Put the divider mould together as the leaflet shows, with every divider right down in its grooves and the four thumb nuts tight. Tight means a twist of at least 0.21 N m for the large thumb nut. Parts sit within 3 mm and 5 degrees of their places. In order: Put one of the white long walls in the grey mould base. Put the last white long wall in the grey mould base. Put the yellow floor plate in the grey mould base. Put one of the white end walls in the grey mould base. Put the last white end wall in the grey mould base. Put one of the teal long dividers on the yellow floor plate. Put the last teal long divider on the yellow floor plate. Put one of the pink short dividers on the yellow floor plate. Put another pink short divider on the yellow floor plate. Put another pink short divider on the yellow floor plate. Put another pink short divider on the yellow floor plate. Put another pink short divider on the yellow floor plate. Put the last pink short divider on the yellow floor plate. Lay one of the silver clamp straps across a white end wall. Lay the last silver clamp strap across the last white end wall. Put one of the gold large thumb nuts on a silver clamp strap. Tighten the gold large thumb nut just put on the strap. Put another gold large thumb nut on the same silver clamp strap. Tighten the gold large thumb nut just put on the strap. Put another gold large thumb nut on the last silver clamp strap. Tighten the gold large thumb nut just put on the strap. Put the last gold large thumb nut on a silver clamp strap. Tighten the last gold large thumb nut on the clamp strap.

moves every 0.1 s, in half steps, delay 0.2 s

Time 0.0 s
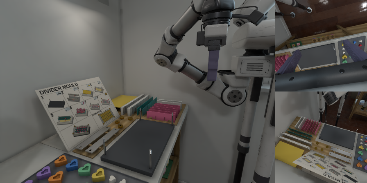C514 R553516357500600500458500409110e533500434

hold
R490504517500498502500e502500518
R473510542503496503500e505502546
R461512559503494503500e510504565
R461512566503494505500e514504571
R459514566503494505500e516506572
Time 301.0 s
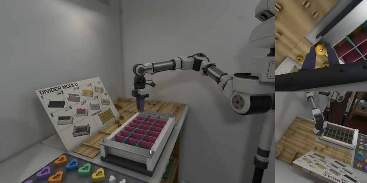C514 R502578459500600500552500415029e591512476

hold
hold
hold
hold
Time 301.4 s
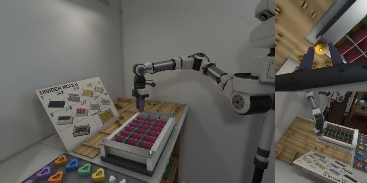C514 R502578459500600500551500414038e591512476

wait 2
R500500500500478500500
R500502500500454500500
R500502500500426500500e499528511
R500500500500408500500
R500500500500396500500
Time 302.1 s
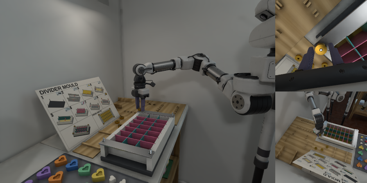C514 R502578459500600500568500427038e591514477

R500498500500392500500
R500500500500392500500
R500500500500392500500
R500502498500392500500
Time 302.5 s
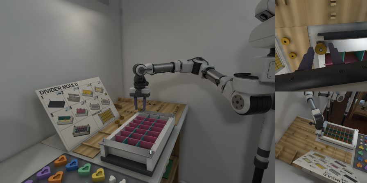C514 R502578460500600500600500492038e590520479

R500502500500392500500
R500502500500392500500
R500500500500392502500
R500500500500392502500
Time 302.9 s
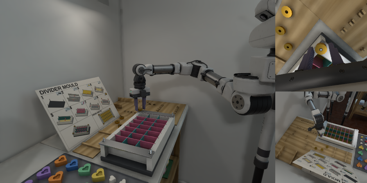C514 R502578459500600500577500564038e590525480

R500500500500392500500
R498500500502392500500
R498500499500392500500
R500502498500392500500
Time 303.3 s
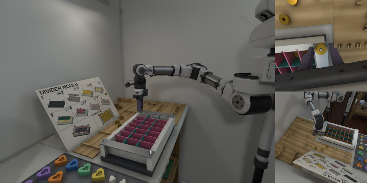C514 R502578459500600500511500599038e589529481

R500502500500392500500
R500500500500392500500e497524503
R500500500500392500500
R502502500500392500500
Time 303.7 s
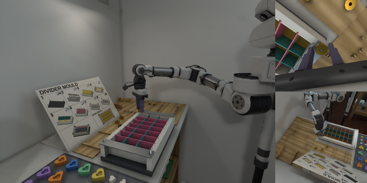C514 R501578459499600500431500573038e588532481

R500498500500392500500
R500500500500392500500
R500500502500392500500e502494500
R500502502500392500500e506482499
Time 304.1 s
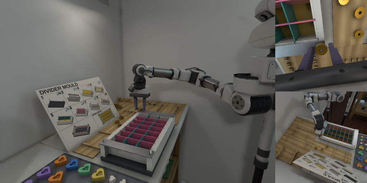C514 R502578459500600499401500514038e588536481

R500500502500392500500
R500500500500392500500
R500498500500392500500
R500500500500392500500
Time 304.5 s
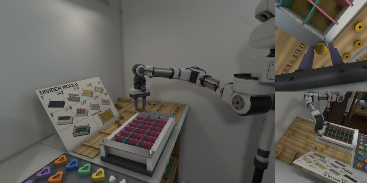C514 R502578459500600499419500441038e588534481

R500500500500396500500
R498500500500416500500
R500500500500438500500
R500500500500466500500
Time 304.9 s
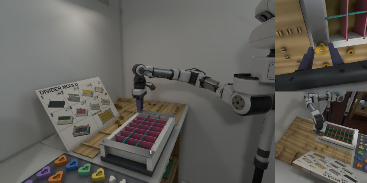C514 R502578459500600499481499402038e588537482

hold
hold
R500500500500500500494
hold
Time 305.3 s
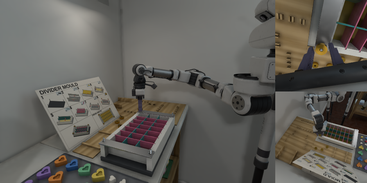C514 R502578459500600499502499400038e588537482

hold
hold
R500500500500500500494
hold
R500500502500500500494
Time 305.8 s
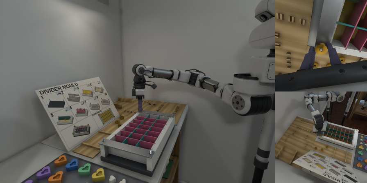C514 R502578459500600499502499400029e588537482

hold
R500500502500504500500
R500500500500522500500
R500500500500544500500
R500500500500572500500
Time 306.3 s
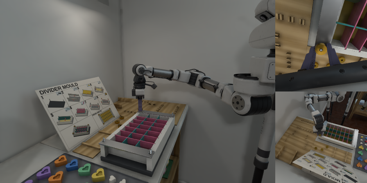C514 R502578459500600499496499400029e588537482

R500500498500592500500
R500500500500604500500
R500500500500608500500
R500502500500608500500
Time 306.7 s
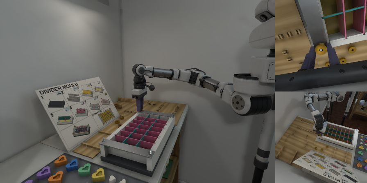C514 R502578459500600499433499426029e588535481

R500502500500608500500
R500502500500608500500
R500500500500608500500
R500500500500608500500
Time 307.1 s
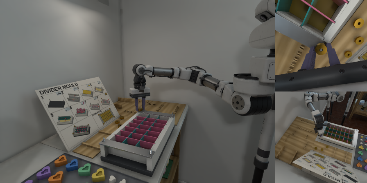C514 R502578459499600499401499484029e589531481

R500500500500608500500
R500500500500608500500e502488500
R500500500500608500500
R500500500498608500500
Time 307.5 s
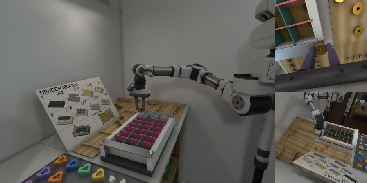C514 R502578459499600500418499557029e589528481

R500500500498610500500
R500500500500610500500
R498500500500608498500
R498500500500608500500
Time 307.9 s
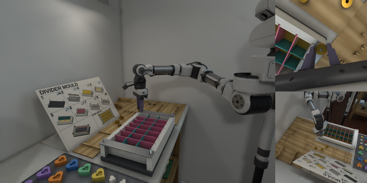C514 R502578459499600500482500598029e590524480

R498500500500608500500
R498500500500608500500
R498498500500610500494
R500498500500610500500e502482493
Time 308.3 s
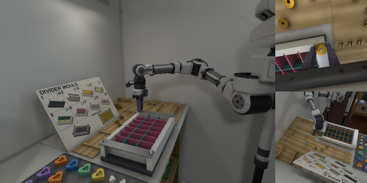C514 R501579460500600500555500584029e590519478

R500498498500610500494e500504500
R500500498500610500500
R500500500500608500500e502496500
R500500500500608500500e501506504
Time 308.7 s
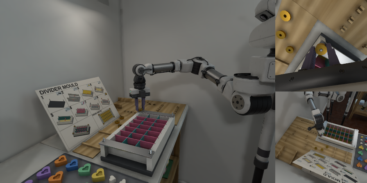C514 R502578460500600500598500521029e590518478

R500500500500610500500
R500500500500610500500
R500500500500604500500e504480493
R500500502500584500500
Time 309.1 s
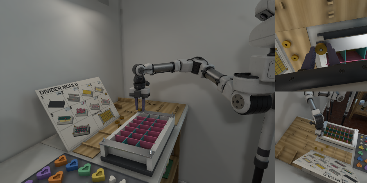C514 R502578459500600500585500447028e590516477

R500500502500562500508
R500500502500536500500
hold
hold
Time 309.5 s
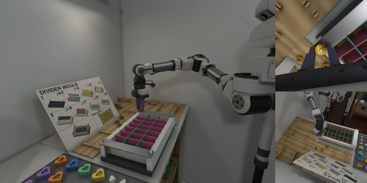C514 R502578459501600500552500415033e590513476

hold
hold
R500500498500478500500
R498500499500454500500
R498500500500428500500
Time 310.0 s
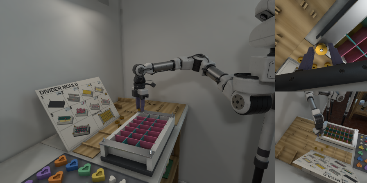C514 R502578459501600500556500417038e590513476

R500502500500408500500
R500502500500396502500
R500500500500392500500
R500500500500392500500
